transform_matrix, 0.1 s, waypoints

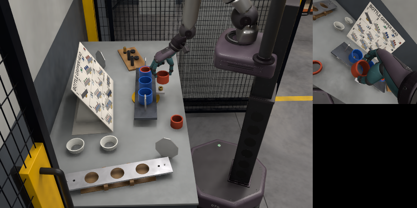R 377 171 202, 0 0 -100, 87 50 0, 53, tips 15 11 124, 24 80 125, 6 78 126, -10 43 56, -22 42 51. Base. Camera -37 1345 1033, 27 -72 -63, -93 -36 0
matrix: -0.501 0.865 -0.004 0.377 0.865 0.501 0.004 0.171 0.006 -0.001 -1.000 0.202; gripper: 0.053; thumb: 0.015 0.011 0.124; index: 0.024 0.080 0.125; middle: 0.006 0.078 0.126; ring: -0.010 0.043 0.056; little: -0.022 0.042 0.051
base: 0.000 0.000 0.000

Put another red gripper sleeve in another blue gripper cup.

matrix: -0.527 0.850 -0.002 0.419 0.850 0.527 0.003 0.160 0.004 0.000 -1.000 0.207; gripper: 0.039; thumb: 0.015 0.027 0.123; index: 0.024 0.073 0.125; middle: 0.006 0.070 0.124; ring: -0.010 0.042 0.056; little: -0.021 0.042 0.051
base: 0.000 0.001 0.000
